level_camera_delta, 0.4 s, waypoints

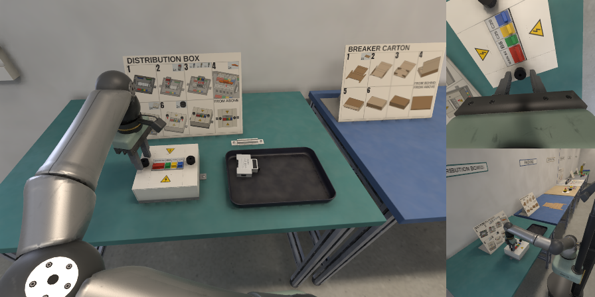R -233 449 419, 0 100 0, -20 0 -98, 39. Base. Camera 547, 0 69 72, 100 0 0

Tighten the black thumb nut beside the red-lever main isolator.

R505450494501500500510 B500501500
